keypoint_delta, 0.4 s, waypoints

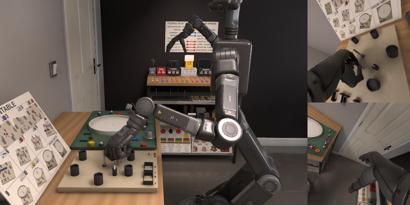R 151 170 1711, 0 100 0, -97 0 24, 96, tips 15 -12 123, 21 106 124, 4 106 125, -13 107 122, -28 104 102. L -125 480 867, 0 100 0, 86 0 52, 3, tips 18 -34 106, 18 -59 108, 7 -45 65, -10 -42 58, -21 -41 53. Base. Camera 524, 0 28 96, 100 -1 0

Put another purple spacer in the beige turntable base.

R500500500 L500500501504500502495500497t500503500i500497500m500500500r500500500l500500500 B500500500
